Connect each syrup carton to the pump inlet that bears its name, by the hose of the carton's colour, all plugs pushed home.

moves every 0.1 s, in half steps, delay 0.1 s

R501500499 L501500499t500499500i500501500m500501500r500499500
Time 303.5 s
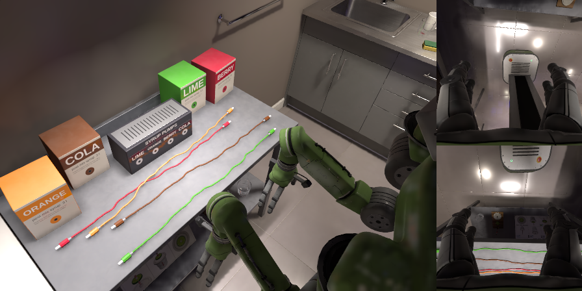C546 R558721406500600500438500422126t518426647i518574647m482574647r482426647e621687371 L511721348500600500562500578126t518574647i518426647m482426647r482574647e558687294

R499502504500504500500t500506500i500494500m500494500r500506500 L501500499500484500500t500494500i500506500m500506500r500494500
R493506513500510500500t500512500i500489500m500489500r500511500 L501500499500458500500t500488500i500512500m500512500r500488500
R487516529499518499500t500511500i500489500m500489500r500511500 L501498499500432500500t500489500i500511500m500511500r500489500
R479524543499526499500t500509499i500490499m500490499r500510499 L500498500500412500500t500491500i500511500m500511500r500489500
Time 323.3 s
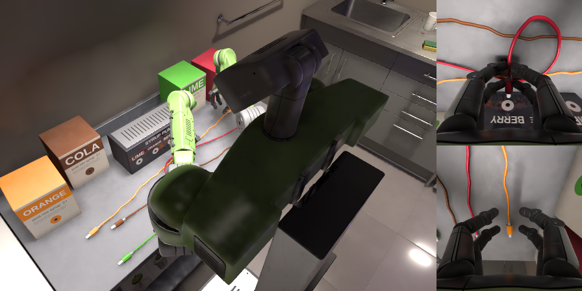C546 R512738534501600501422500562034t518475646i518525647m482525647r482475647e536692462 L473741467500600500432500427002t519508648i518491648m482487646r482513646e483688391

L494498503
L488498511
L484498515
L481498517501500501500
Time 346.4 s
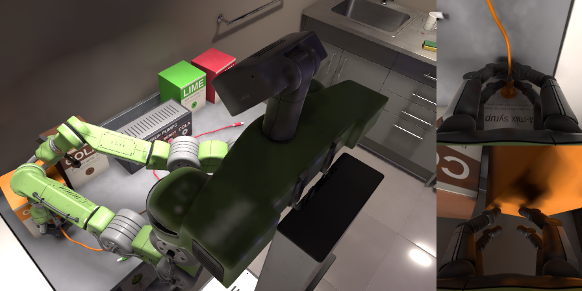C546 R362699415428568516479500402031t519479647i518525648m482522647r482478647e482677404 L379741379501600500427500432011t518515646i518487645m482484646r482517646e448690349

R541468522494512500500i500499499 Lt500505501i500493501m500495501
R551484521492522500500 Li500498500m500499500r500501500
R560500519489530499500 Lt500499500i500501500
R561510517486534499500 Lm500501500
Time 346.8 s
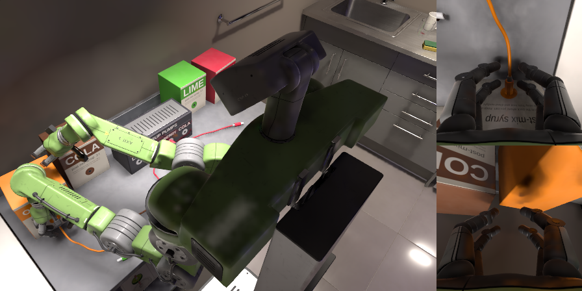C546 R371695419430569520468495406035t518475647i518526647m482525647r482475647e486680405 L379741379501600500427500432029t518523647i518477646m482477647r482523646e449690349

R561514517485534498500e527520497
R560516519485534498500 L503496500e496502501
R561516517485536498500 L504492499
R561518517485536498500 L506484497
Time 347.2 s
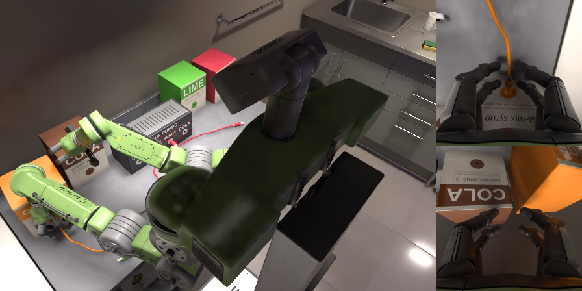C546 R384698423437572529446485417035t518475647i518526647m482525647r482475647e492687404 L379741379501600500427501432028t518522647i518478646m482478647r482522646e449690348

R563512519485536498500 L509474495
R567518518485536498500 L518470487
R569522516485536498500 L524468479
R570526518485536498500 L534474469
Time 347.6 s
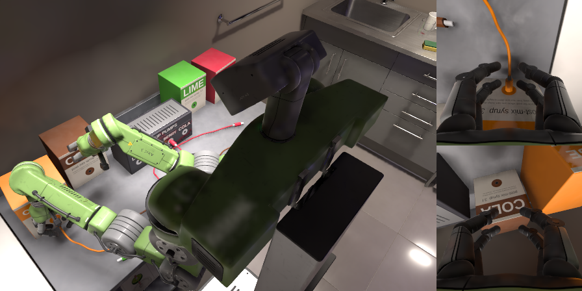C546 R398702427445576535426477436035t518475647i518526647m482525647r482475647e498692404 L381736376501600500427500432028t518522647i518478646m482478647r482522646e450689347

R573526518485536498500 L542482462
R576528518485536495500e534512505 L540492467e519502488
R574528519485536495500e517502504 L531496475e523504487
R573528518485536498500e532516506 L519500485e510506493
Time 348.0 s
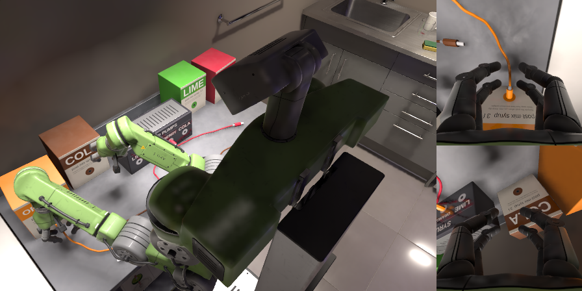C546 R415708431458582539411472464035t518475647i518526647m482525647r482475647e507697405 L389732369500600500427500432028t518522647i518478646m482478647r482522646e459689342

R573532518485536498500e520514504 Le501506499
R570530521485536498500
R566528519485536498500 L503498500
R560526519485536498500
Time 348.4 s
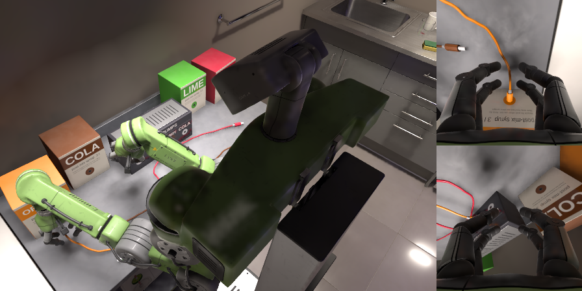C546 R428714434467586539406469487035t518475647i518526647m482525647r482475647e513701406 L390733368501600500427500432028t518522647i518478646m482478647r482522646e459690342

R554524518485536498500
R550524520485536498500
R547526519485534498500
R547526519485534498500
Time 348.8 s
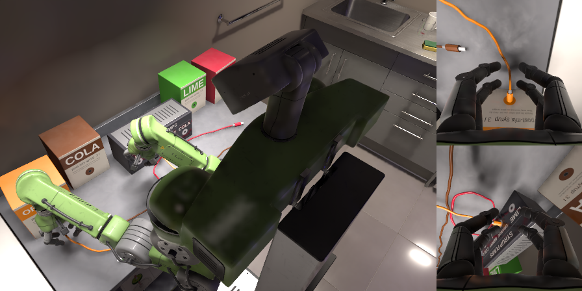C546 R441720438479591536406471519035t518475647i518526647m482525647r482475647e519703408 L390733368501600500427501432028t518522647i518478646m482478647r482522646e459690342

R547524519485534498500
R547524519485534498500
R548524521485534498500
R547522519485536498500
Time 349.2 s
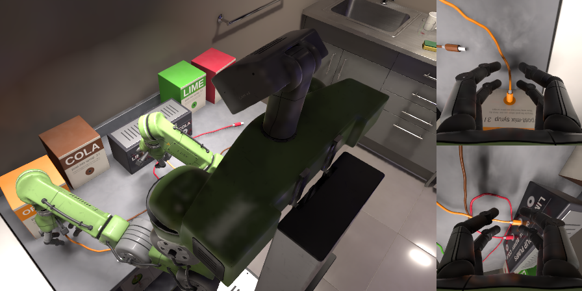C546 R449725442487594530413474542035t518475647i518526647m482525647r482475647e523704410 L390733368501600500427501432028t518522647i518478646m482478647r482522646e459690342

R547524519485534498500
R547524519485534498500
R547522519485534498500
R547524519485534498500
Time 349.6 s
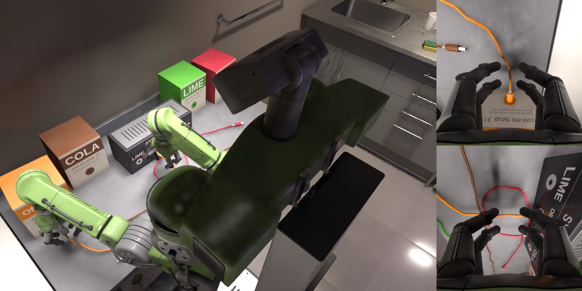C546 R459730446494598521427482566035t518475647i518526647m482525647r482475647e528705412 L390733368501600500427501432028t518522647i518478646m482478647r482522646e459690342

R548524521485534498500
R548524521486534499500
R547524519487534498500
R546524518486532496500
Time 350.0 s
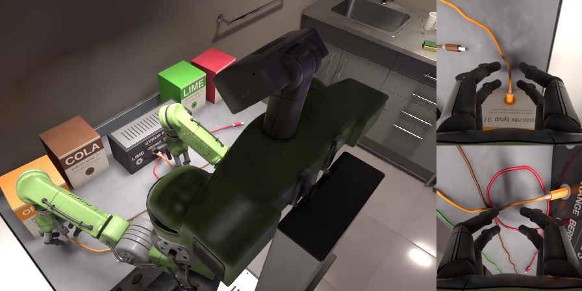C546 R471737450500600510449492586035t518475647i518526647m482525647r482475647e535705414 L390733368501600500427500432028t518522647i518478646m482478647r482522646e459690342

R542522516486530499500 L501498499
R533516513489524499500
R521510508494516500500
R511504503
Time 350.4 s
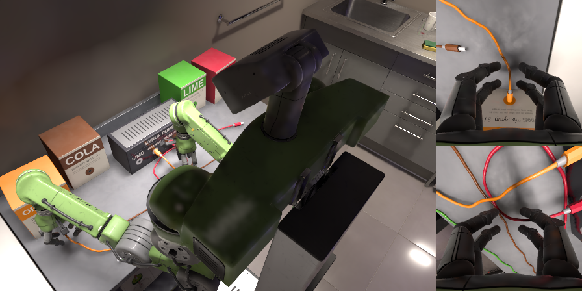C546 R478740453501600501465500594035t518475647i518526647m482525647r482475647e538705415 L390733368501600500427500432028t518522647i518478646m482478647r482522646e459690342

R506500500
Re501478499
Re501480499
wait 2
Re499488501
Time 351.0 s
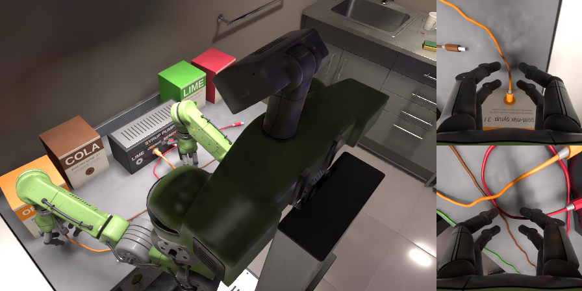C546 R478740453501600501466499594035t518475647i518526647m482525647r482475647e539705415 L390733368501600500427500432028t518522647i518478646m482478647r482522646e459690342

Re500482500 B501494500
Re500486500 B502484500
Re500488500 B504472499
Re500488500 B505461498
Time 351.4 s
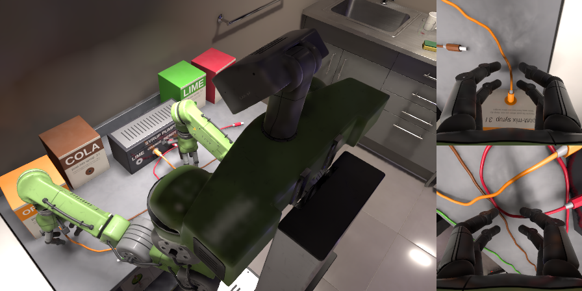C546 R480740456502600502466499594035t518475647i518526647m482525647r482475647e542705420 L392733371501600500427501432028t518522647i518478646m482478647r482522646e463690347

Re499488499 B507452498
B508445499
B508441499
R500498497500500500500 B508437498
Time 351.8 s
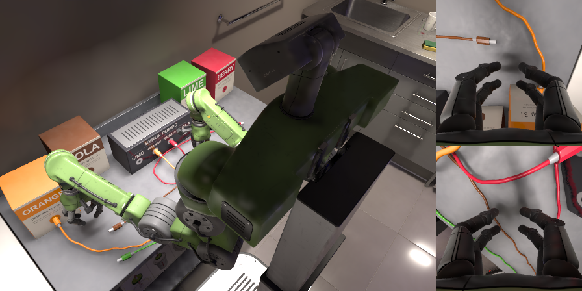C546 R494741475502600501466500594035t518475647i518526647m482525647r482475647e556705439 L405732391501600500427500432028t518522647i518478646m482478647r482522646e476690367

B509437498
B509440498
B508443498
B506449498
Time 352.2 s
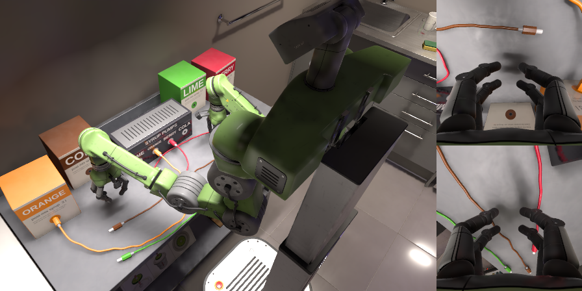C546 R510740498502600501467500594035t518475647i518526647m482525647r482475647e571705461 L420732414501600500426500432028t518522647i518478646m482478647r482522646e491690389

B506457498
B505468499
B503479500
B501490500
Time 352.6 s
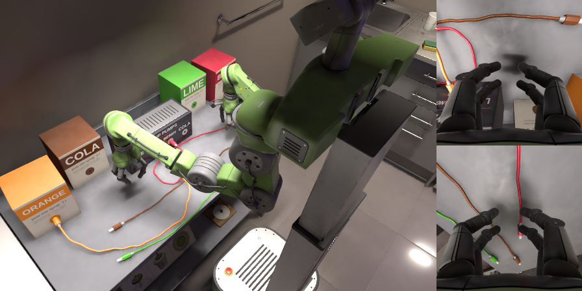C546 R520741513501600501467500594035t518475647i518526647m482525647r482475647e580705473 L431732429500600499426500433028t518522647i518478646m482478647r482522646e500690401

R496498493
hold
hold
hold
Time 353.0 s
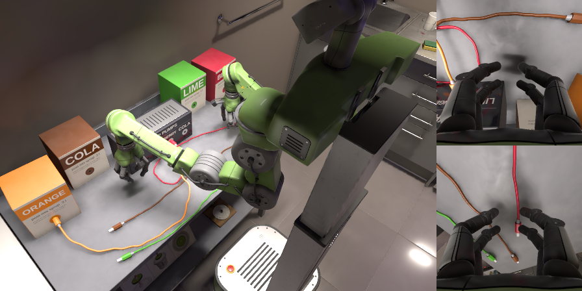C546 R520740513502600501467500594035t518475647i518526647m482525647r482475647e580705473 L431733429501600500426500433028t518522647i518478646m482478647r482522646e500690402

hold
hold
hold
hold
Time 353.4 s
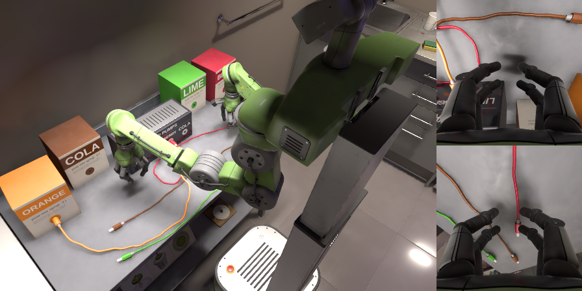C546 R520741513502600501467500594035t518475647i518526647m482525647r482475647e580705473 L431732429501600500426500433028t518522647i518478646m482478647r482522646e500690402

R493498504
R485498514
R481498518
R482498516e478490515
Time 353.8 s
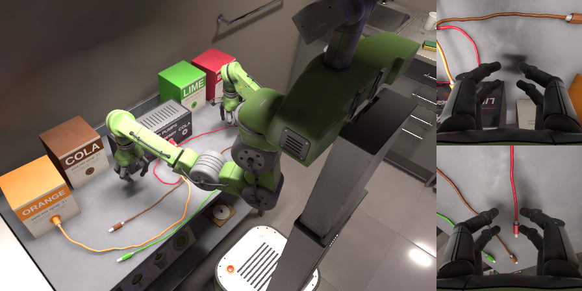C546 R519740514502600501467500594035t518475647i518526647m482525647r482475647e578705475 L431733429501600500426500433028t518522647i518478646m482478647r482522646e500690402

R490498510500500500500e487490509
Re496496504
hold
hold
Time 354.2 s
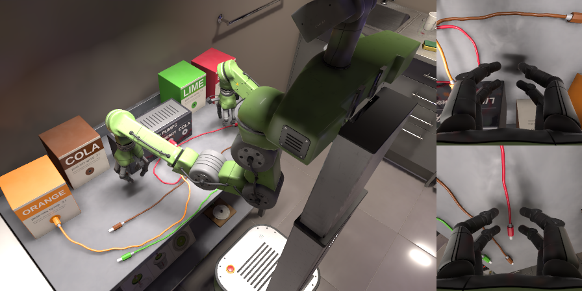C546 R516740517502600501467500594035t518475647i518526647m482525647r482475647e576703476 L431733429501600500426500433028t518522647i518478646m482478647r482522646e500689402

R511508503t500502500i500497500m500498500r500503500
R521518508500498500500t500505499i500492498m500493498r500507498
R532528514t500502500i500498500m500498500r500502500
R536534515501498501500
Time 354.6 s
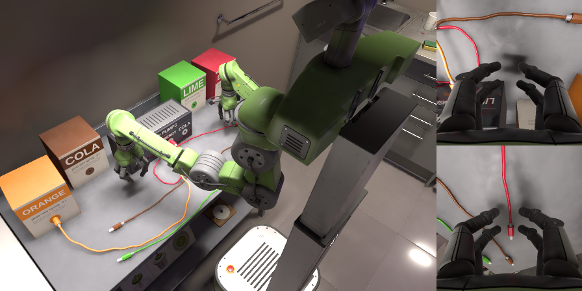C546 R519743518502600501466500594027t518478646i518521646m482521646r482479646e578706476 L431733429501600500426500433028t518522647i518478646m482478647r482522646e500689402

R528536510i500502501
R515532505500498500500t500502500i500497500m500498500r500502500
R507526502t500505500i500495500m500495500r500505500
R503518500i500495500
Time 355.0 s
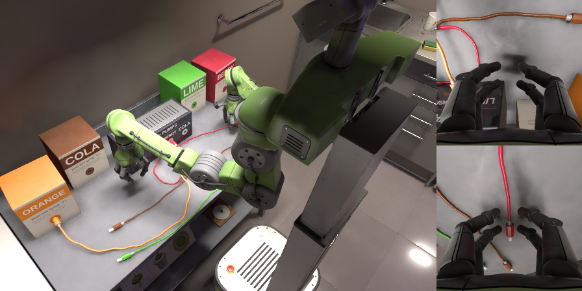C546 R523751520502600501465500594026t518479647i518521647m482521646r482479646e581711475 L431732429501600500426500433028t518522647i518478646m482478647r482522646e500689402

R501508499t500505500i500495500m500495500r500505500
Rt500505500i500495500m500495500r500505500
Rt500505500i500495500m500495500r500505500
Rt500505500i500495500m500499500r500502500
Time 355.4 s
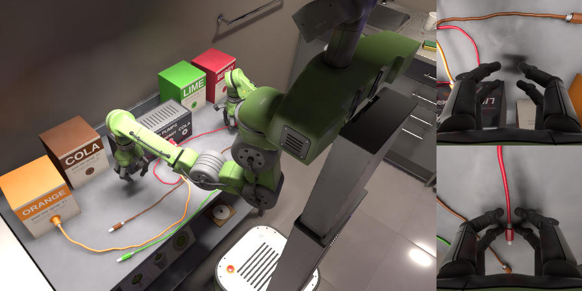C546 R523752520502600501465499594014t518486647i518515647m482516647r482484647e581711475 L431733429501600500426500433028t518522647i518478646m482478647r482522646e500689402

Rt500505500i500495500r500499500
Rt500505500i500495500m500500499
Rt500505500i500495500
Rt500505500i500495500
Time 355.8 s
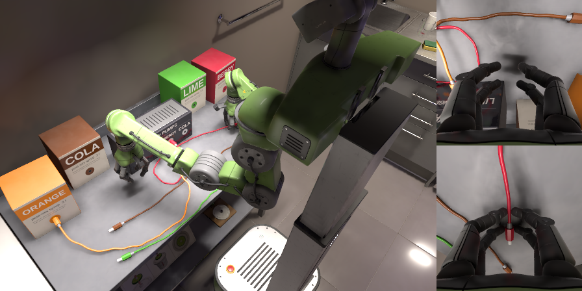C546 R523752520502600501465499594005t518490647i518511647m482516647r482483647e581711475 L431733429501600500426500433028t518522647i518478646m482478647r482522646e500689402

Rt500506499i500494499
R503504500t500507499i500493499
Rt500508496i500489495m500492497r500510496
Rt500519490i500474486m500476490r500525489
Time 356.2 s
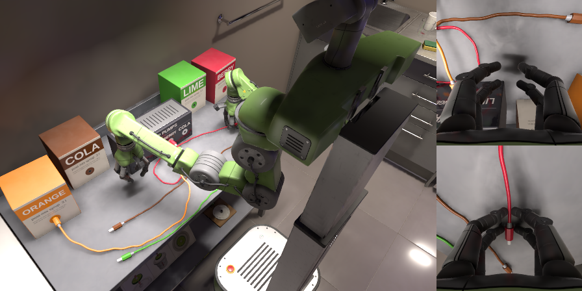C546 R523752520501600501465499594003t518491648i518511648m482516646r482484647e581711475 L431732429501600500426500433028t518522647i518478646m482478647r482522646e500689402

Rt500529482i500461474m500465480r500537479
Rt500531481i500459472m500463478r500538477
hold
Rt500530481
L504496502
R503496500500500500500 L510488507504502502500
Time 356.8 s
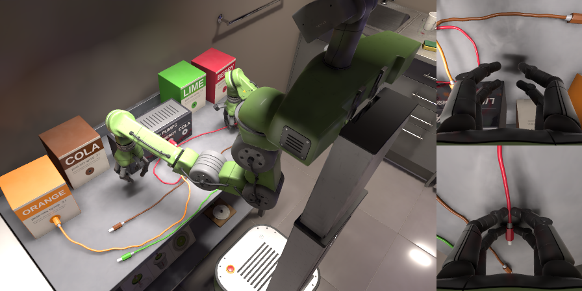C546 R523752520501600501465500594002t518492647i518509647m482514646r482487646e581711475 L431732429501600500426500433028t518522647i518478646m482478647r482522646e500689402

R501488499 L516476515507506504500e511508498
R497470497 L529458528512510508500e518514499
R493456496501498501500e494488503 L538446538518514511500e526510495
R491448503501492501500e491494505 L544442547521516511500e527504497
